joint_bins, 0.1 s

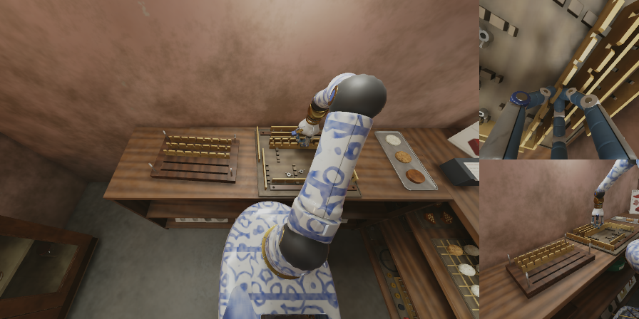R joints 20 42 2 92 -1 47 -17, 545 -162 58, 0 0 -100, 100 0 0, 4, tips 0 -14 147, 5 4 147, -8 5 146. Torso joints 497. Base. Head 0 57. Camera 10 151 728, 54 0 -84, 0 -100 0

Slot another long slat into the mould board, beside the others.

128 127 128 128 128 130 128 67 128 135 120 121 124 115 135 124 116 128 128 128 128 128 128
